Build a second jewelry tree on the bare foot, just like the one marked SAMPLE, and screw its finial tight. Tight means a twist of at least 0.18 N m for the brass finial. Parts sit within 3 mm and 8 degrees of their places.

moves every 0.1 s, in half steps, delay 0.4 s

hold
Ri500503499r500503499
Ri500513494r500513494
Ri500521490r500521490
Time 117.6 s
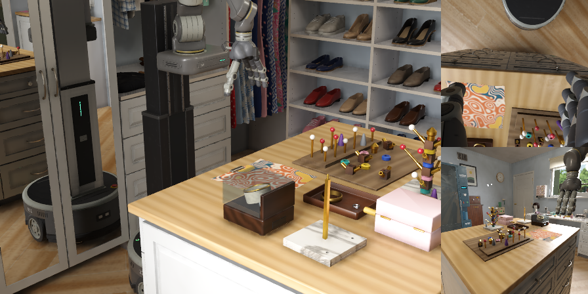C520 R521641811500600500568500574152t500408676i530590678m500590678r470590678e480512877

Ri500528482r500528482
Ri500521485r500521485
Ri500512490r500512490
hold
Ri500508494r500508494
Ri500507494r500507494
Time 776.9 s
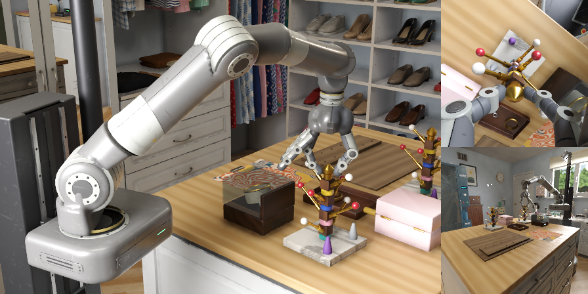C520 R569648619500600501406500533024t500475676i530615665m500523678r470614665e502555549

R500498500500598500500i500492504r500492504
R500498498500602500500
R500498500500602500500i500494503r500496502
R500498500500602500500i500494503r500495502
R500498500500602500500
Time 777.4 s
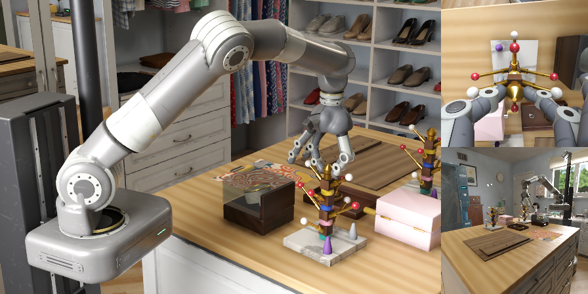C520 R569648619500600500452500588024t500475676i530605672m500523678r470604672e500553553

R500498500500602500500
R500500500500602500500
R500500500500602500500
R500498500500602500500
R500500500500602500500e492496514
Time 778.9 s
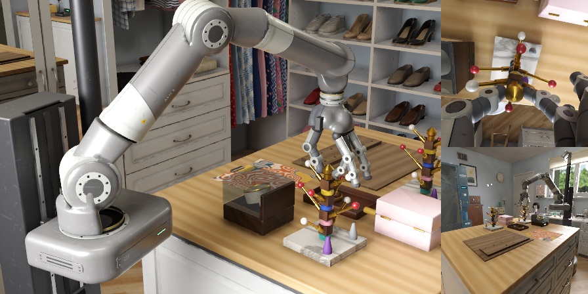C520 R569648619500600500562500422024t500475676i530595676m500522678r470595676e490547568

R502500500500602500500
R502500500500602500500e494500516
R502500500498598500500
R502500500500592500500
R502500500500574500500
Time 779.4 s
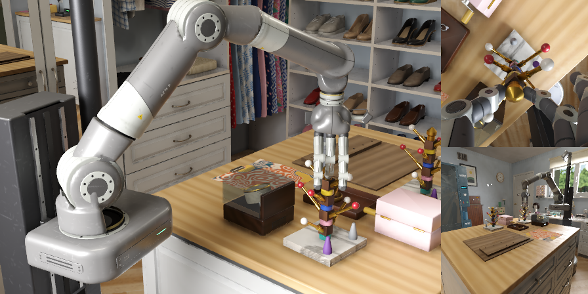C520 R569648619500600501469501405024t500475676i530595676m500522678r470595676e487547574

R500500498500552500500
R500500498500530500500
hold
hold
hold
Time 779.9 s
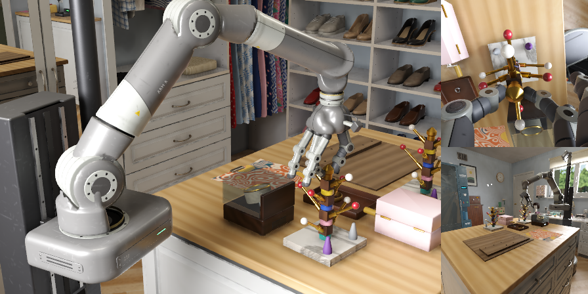C520 R569648619500600501409500459024t500475676i530595676m500523678r470595676e485547578

hold
Rt500509497m500486495
Rt500502499m500496499
Rt500499500m500501500
Rt500498500m500502500
Rt500497500m500503500
Rt500496500i500502499m500504500r500502499
R500500500t500495500i500515492m500504500r500515492
Rt500497500i500519489r500517491
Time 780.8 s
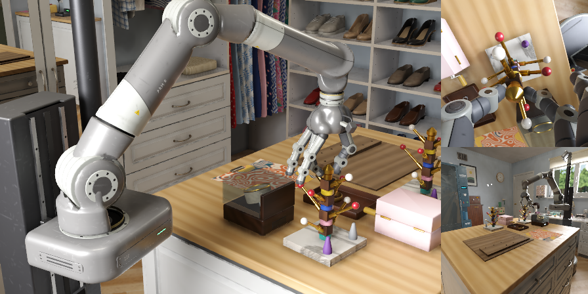C520 R569648619500600501406500466027t500474676i530595676m500524678r470595676e484547578

Ri500519489m500501500r500516490
Ri500515489r500516489
R500498500500496500500i500511491r500513490
R500498500500480500500i500508493r500510492
R500500500500460500500
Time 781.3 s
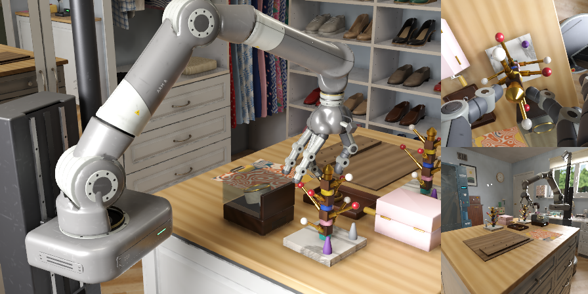C520 R569648619500600501406500466036t500469676i530612667m500529678r470611668e485547578

R500500500500438500500r500504496
R500500500500420500500
R500500498500408500500i500501499r500503497
R498500500500400500500r500503497
R498500500500398500500
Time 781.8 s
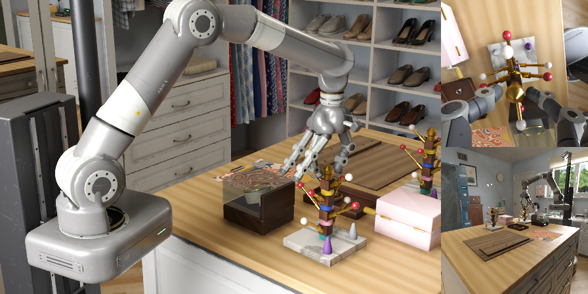C520 R569648619500600500420500440036t500469676i530624658m500529678r470621661e486547576

R500500500500398500500r500503497
R500500498502400500500
R500500500502398500500r500503497
R500498500500398500500r500503497
R500498500500400500500r500506495e516506476
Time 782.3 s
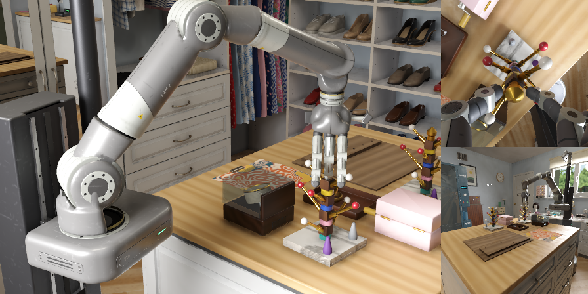C520 R569648619500600500512500401036t500469676i530625657m500529678r470619662e488547571

R500500500500400500500
R500500498500398500500
R498500500500398500500
R498500500500398500500
R500500498500398500500
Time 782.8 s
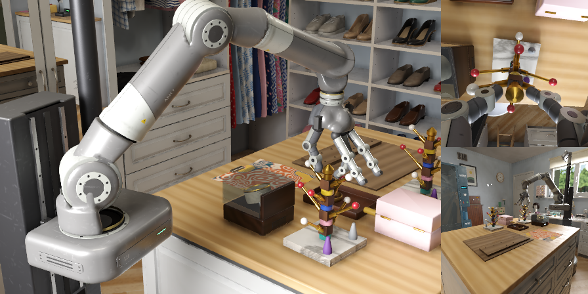C520 R569648619500600500584500446036t500469676i530625657m500529678r470621660e492548565

R500500498500400500500
R500500500500400500500
R500500500500398500500
R500500500500398500500
R500498498500398500500
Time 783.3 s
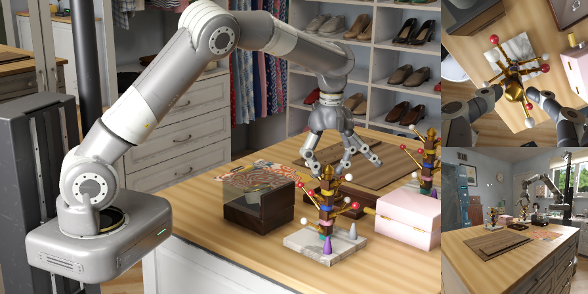C520 R569648619500600500591500541036t500469676i530625657m500529678r470624657e495549560

R500500500500398500500
R500500500498400500500
R500500500498400500500e516512480
R500500500500400500500
R500500498500400500500
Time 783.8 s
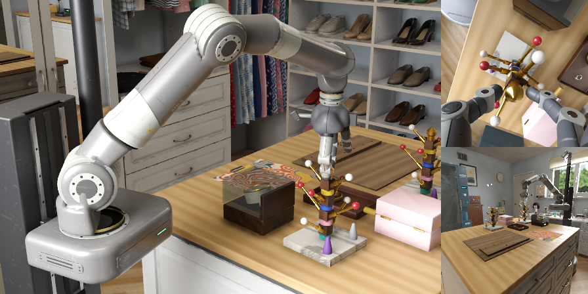C520 R569648619500600501515499599036t500469676i530625657m500529678r470624657e498551555

R500500500500402500500
R498500500500408500500
R500500498500416500500
R500500498500436500500
R500500502500458500500
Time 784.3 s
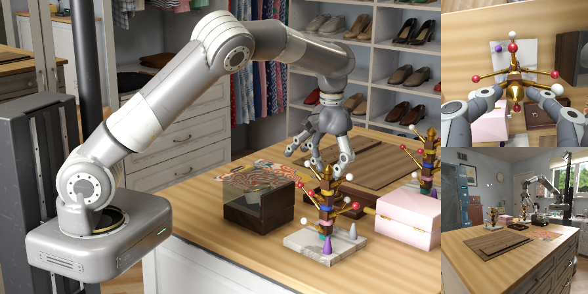C520 R569648619500600500427500569036t500469676i530625657m500529678r470624657e501554551

R500500502500478500500
hold
hold
Rt500504500m500495500
Rt500505500m500494500
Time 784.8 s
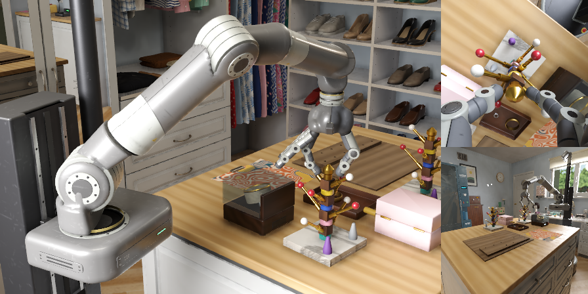C520 R569648619500600500402500522036t500469676i530625657m500529678r470624657e503556549

Rt500505500
Rt500505500m500494500
Rt500505500m500499499
Rt500504499i500499501m500491497
Rt500514495i500495504m500476491r500497503
Rt500523490i500493506m500463482r500493506
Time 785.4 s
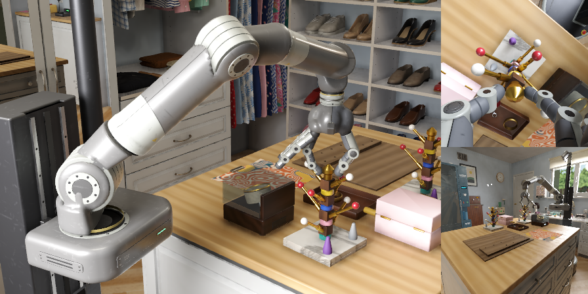C520 R569648619500600501402500522027t500474676i530625657m500524679r470624657e503556549

R500498498500504500500t500525488i500492506m500460479r500491508
R500498498500518500500t500526488i500492506m500460479r500492507
R500498498500538500500i500492506m500460480r500492506
R500498498500560500500t500525489i500492505r500493505
R500498500500580500500i500492505r500494504
R500498500500592500500i500492505r500494504e492492512
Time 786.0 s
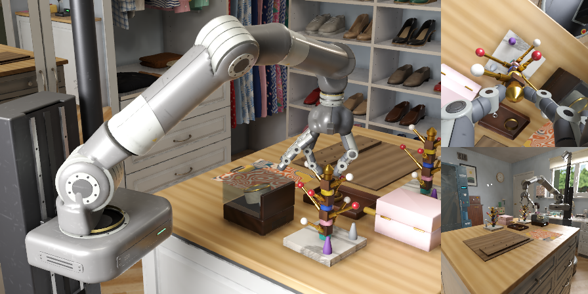C520 R569648619500600501404500528023t500476675i530616663m500522678r470617664e503556549

R498498500500596500500i500492505r500495503
R498498500498598500500i500492504r500495503
R500498500498600500500i500492504
R500498500500602500500i500493504r500497502
R500498500500602500500
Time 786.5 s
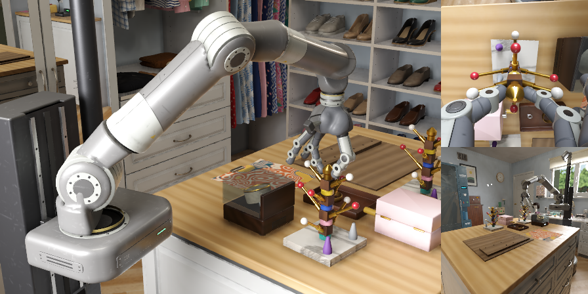C520 R569648619500600501450499587023t500476675i530605671m500522678r470607671e501554552

R500498500500602500500
R500498500500602500500
R500498500498602500500i500499500r500501499e490494514
R500498500498602500500
R500498500500602500500
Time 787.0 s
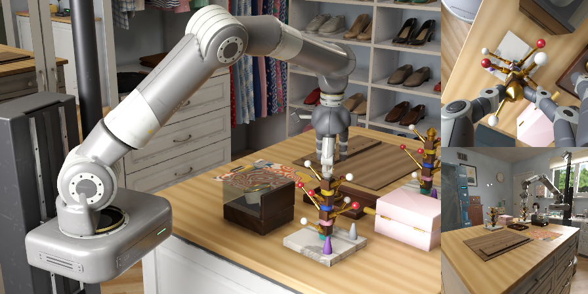C520 R569648619500600500553500585023t500476675i530596676m500522678r470603673e497551557

R500498500500600500500r500498501
R500498500500602500500
R500498500500602500500
R500498500500602500500r500497501
R502498500500602500500
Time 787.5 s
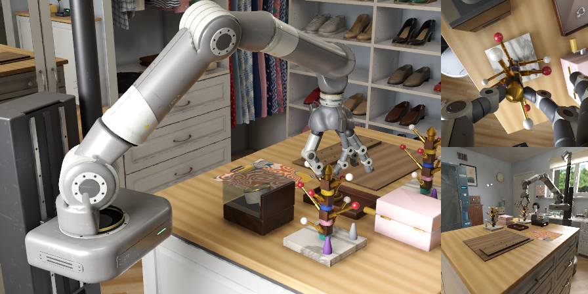C520 R569649619500600500599500513023t500476675i530595676m500522678r470603673e494549562

R502498500500602500500
R502498500500602500500r500496501
R502498500500602502500
R502498500500604502500r500496502
R502498500500604500500
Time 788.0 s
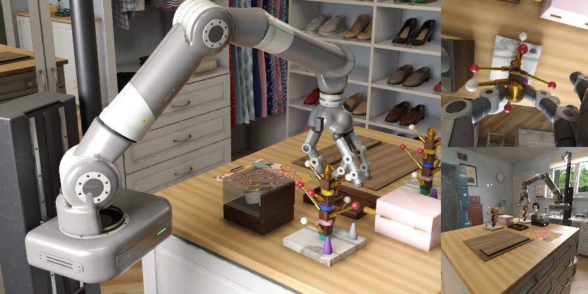C520 R569649619500600500565500424023t500476675i530595676m500522678r470599674e491547567

R502498500500604500500e492500514
R502498498500602500500
R502500498500602500500
R502500498500598500500
R500498498500590500500
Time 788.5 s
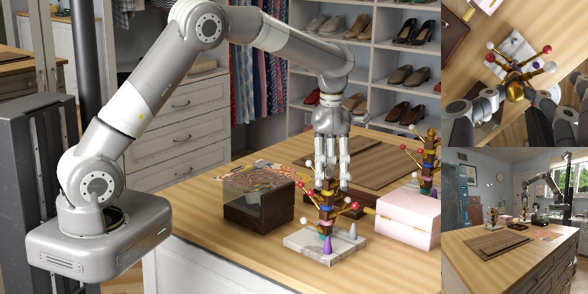C520 R569649619499600500464500407023t500476675i530595676m500522678r470595676e488547572

R500498498500570500500
R500498498500546500500
R500498498500524500500
hold
hold
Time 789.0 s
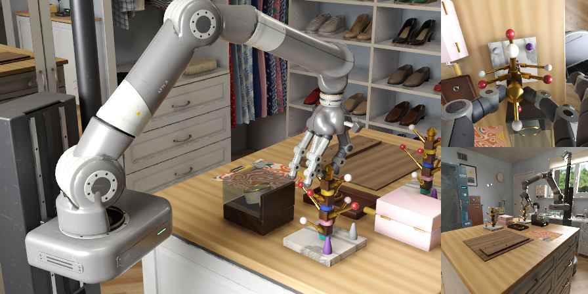C520 R569649619500600501410500457023t500476675i530595676m500522678r470595677e485547577

R500498498500496500500
R500498498500488500500
R500498498500486500500
R500498498500486498500
R500498498500490498500
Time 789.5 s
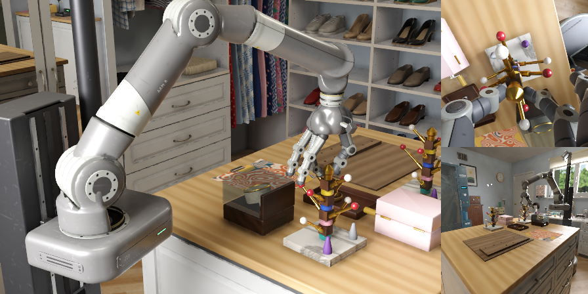C520 R569649619499600500406500465023t500476675i530595676m500522678r470595677e485547578

hold
hold
hold
Rt500519492m500469486
Rt500507498m500489497
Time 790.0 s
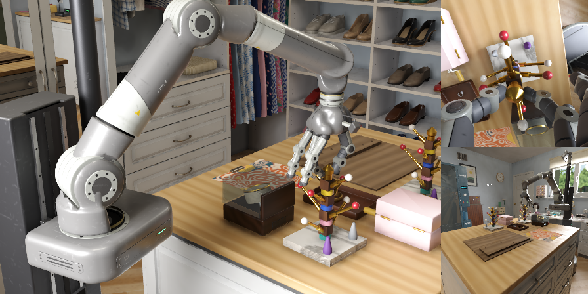C520 R569649619500600500410500456023t500476675i530595676m500522678r470595677e485547577

Rt500499500m500501500
Rt500498500m500502500
Rt500497500m500503500
Rt500496500m500503500
Rt500492500i500514493m500507500r500515492
Rt500494500i500520489r500517491
Ri500522487m500504500r500517490
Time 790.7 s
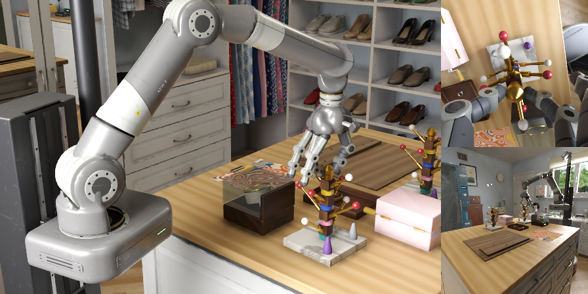C520 R569648619500600500410500456028t500474676i530595676m500525678r470595677e485547577

Ri500516489r500516489
Ri500511491r500513490
R500492500i500507494r500511491
R500482500
R500468500
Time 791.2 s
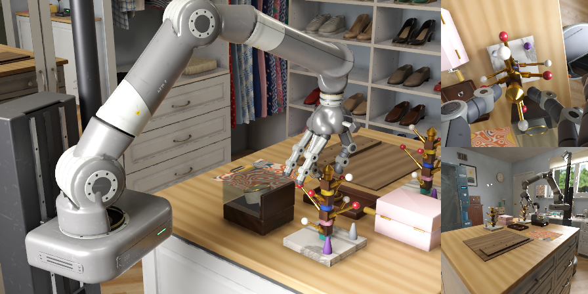C520 R569648619500600500410500456041t500467676i530617663m500531678r470613666e485547577

R498454500i500501499
R492442496
R484434492
R466432486
R448436478
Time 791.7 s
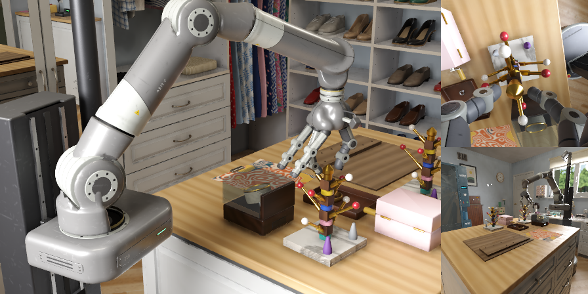C520 R569642619500600500410500456041t500467676i530624657m500531678r470624657e483545576

R436448472
R432462470
R442476474
R456486482
R476496490
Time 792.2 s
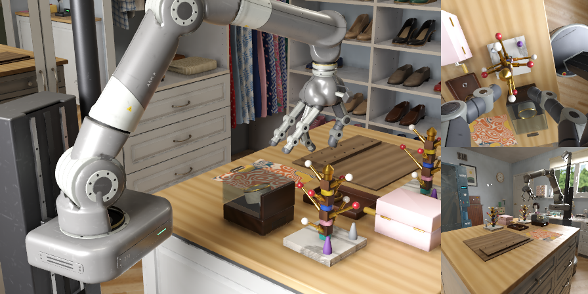C520 R558625614501600501410501456041t500467676i530624657m500531678r470624657e471536570

R492500496
hold
hold
R520504510500494502500
R542510518500490500500
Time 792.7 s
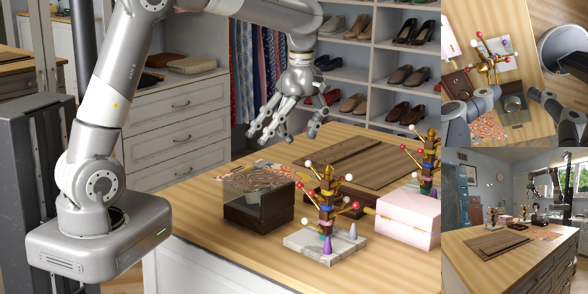C520 R548621610501600501410501456041t500467676i530625657m500531678r470624657e462531565

R562526526500488500500
R570536530500488500500
R564550528500488500500
R552560522500488500500
R534564514
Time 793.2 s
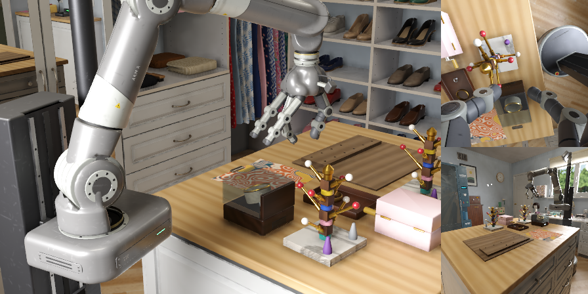C520 R554623612500600500413500451041t500467676i530625657m500531678r470624657e470536569

R518564506
R504558502
R500546500
R498532500
R498520500
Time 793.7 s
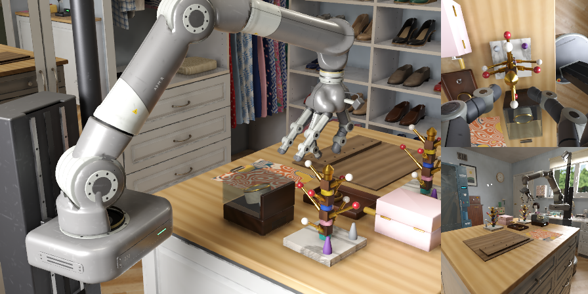C520 R568638619498600499417498444041t500467676i530625657m500531678r470624657e484546576

R500510500
hold
R500500498
Rt500504500m500495500
Rt500505500m500494500
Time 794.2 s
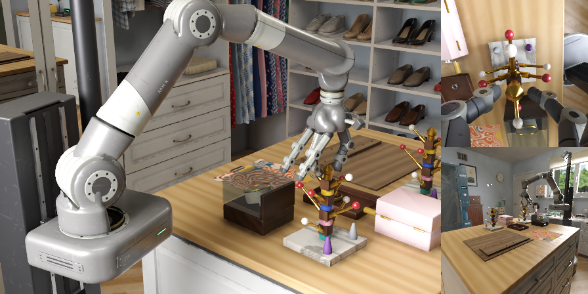C520 R569648619499600500417499444041t500467676i530625657m500531678r470624657e485547577

hold
Rt500505500m500494500
Rt500505500m500494500
Rm500494500
Rt500500501m500498499
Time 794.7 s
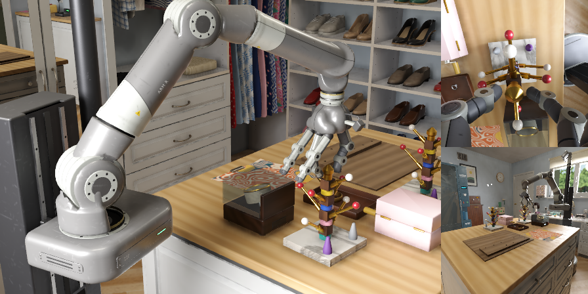C520 R569648619499600500417499444034t500470676i530625657m500527678r470624657e485547577

Rt500509497i500497503m500484494r500497502
Rt500519492i500493506m500470486r500493506
Rt500526488m500460479r500493506
Rt500525489i500492506r500492506
Rt500525489i500492506m500461480r500492506
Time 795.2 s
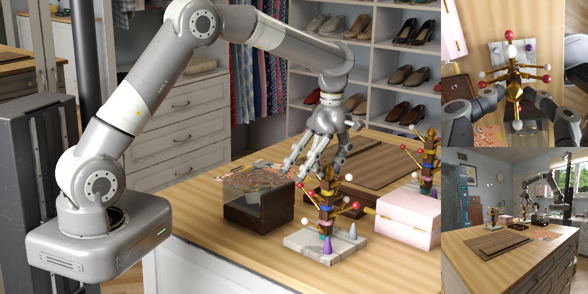C520 R569648619499600500417499444026t500473676i530624657m500523678r470624658e485547577

Ri500492506r500492506
Ri500492505r500492505
Ri500492505r500492505
Ri500492505r500492505
Ri500492505r500492505
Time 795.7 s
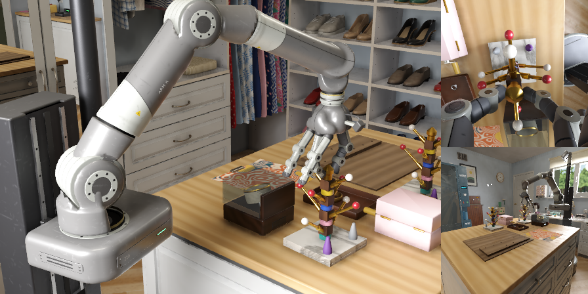C520 R569648619499600500417499444023t500475675i530612667m500522678r470611667e485547577

R500496500i500493504r500492504
hold
hold
R500494500500506498500i500498501r500496501
R500494500500512498500
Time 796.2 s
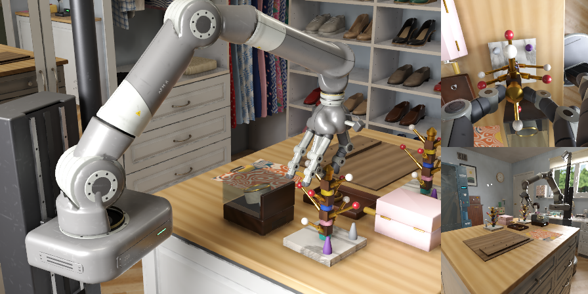C520 R569648619499600500417499444023t500475675i530601674m500522678r470600674e485547577

R500494500502510498500
hold
R500494500500502500500
hold
hold
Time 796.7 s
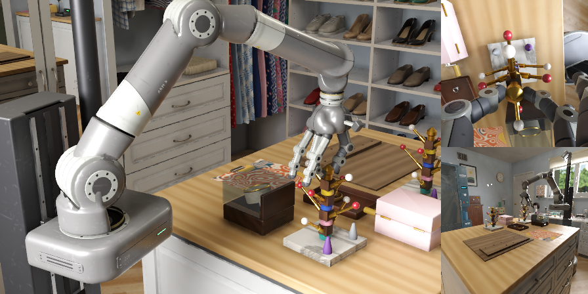C520 R569648619500600500414500448023t500475675i530598675m500522678r470594676e485547577

Rt500519493i500499500m500470487
Rt500507498m500489497
Rt500499500i500501500m500501500
R500496500t500498500i500501500m500502500
Rt500497499m500503499
Rt500496499m500503499
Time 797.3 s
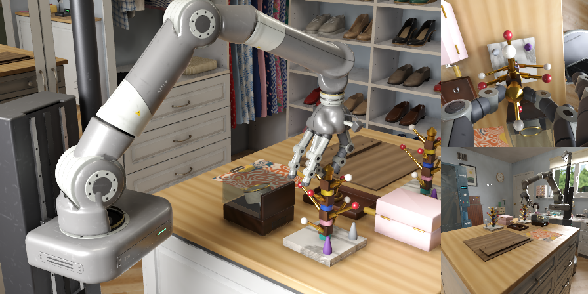C520 R569648619499600500414499449023t500475675i530597675m500522678r470594676e485547578

Rt500493500i500513492m500507499r500514493
Rt500495501i500519488m500506500r500517491
Rt500496501i500519487r500521488
Ri500513490r500515490
Ri500509492r500512492
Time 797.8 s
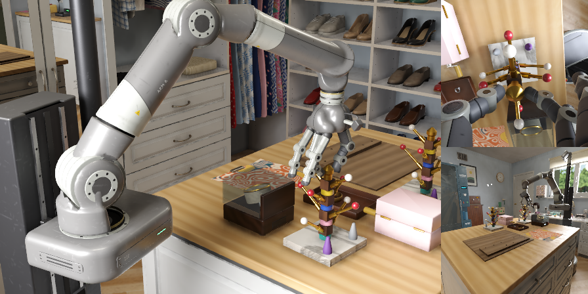C520 R569648619500600500414500449034t500470675i530600674m500527678r470596675e485547578

R500492500i500507494r500510493
R500482500
R498468498r500503497
R498454498
R494440498r500502498
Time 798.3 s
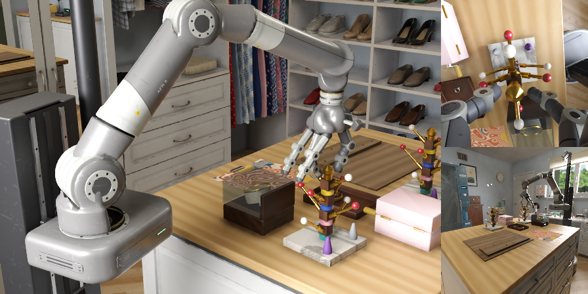C520 R569647619500600500414500449041t500467676i530622659m500531678r470622660e485547578

R488432496r500504496
R478430490
R470432486
R460444482
R456456480r500503497
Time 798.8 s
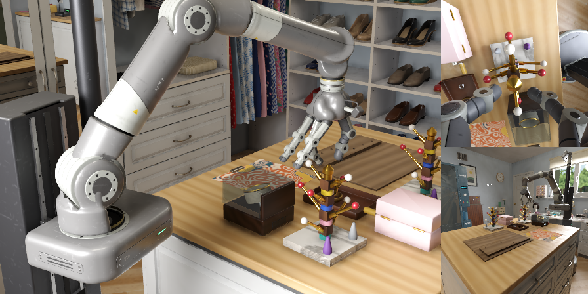C520 R567634618500600500414500449041t500467676i530624657m500532678r470622660e481543575

R460470484
R468482486
R482494492
hold
Rr500503497
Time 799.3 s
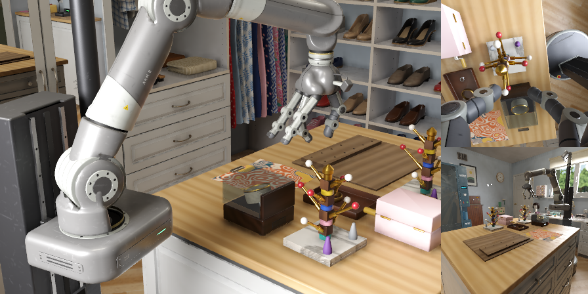C520 R557619614500600500414501449041t500467676i530624657m500532678r470621660e470535569

R500500500
hold
Rr500503497
hold
R500502500r500503497
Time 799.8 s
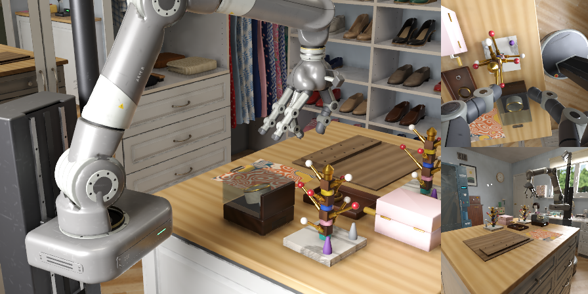C520 R555619613500600500414500449041t500467676i530624657m500532678r470620661e468534568

Rr500503497
Rr500503497
Rr500507494
hold
Rr500507494
hold
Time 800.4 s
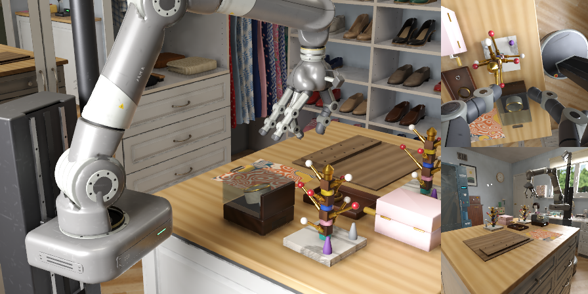C520 R555619613500600500414500449041t500467676i530624657m500532678r470617663e468534568

hold
hold
hold
hold
hold
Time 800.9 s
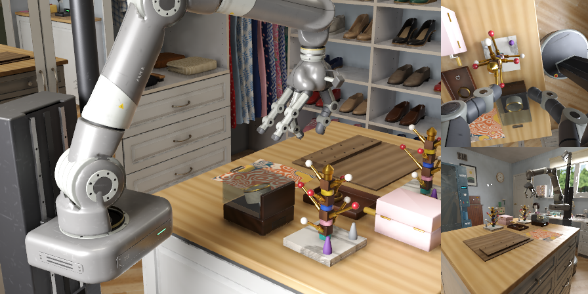C520 R555619613500600500414500449041t500467676i530624657m500532678r470625657e468534568

hold
hold
hold
hold
hold
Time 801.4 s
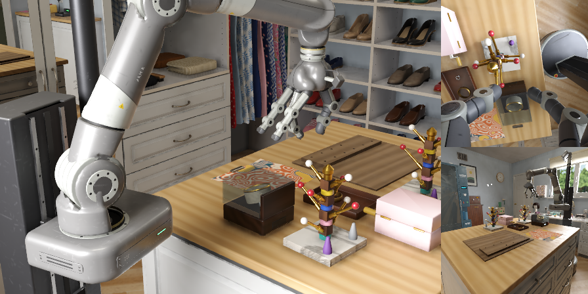C520 R555619613500600500414500449041t500467676i530624657m500532678r470625657e468534568

done
